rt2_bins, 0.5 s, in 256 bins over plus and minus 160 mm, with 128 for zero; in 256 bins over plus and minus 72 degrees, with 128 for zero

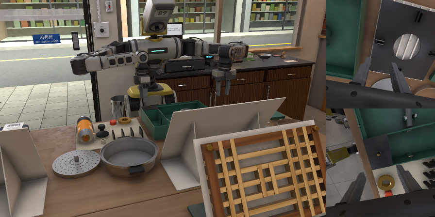R 306 -139 126, 0 0 -100, 100 0 0, 66. L 423 248 145, 0 0 -100, 1 100 0, 40. Base. Camera 1559 -443 564, -89 29 -36, 31 95 -1

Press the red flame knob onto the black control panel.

0 126 58 127 128 128 128 123 128 128 128 128 128 128 163 128 128 128
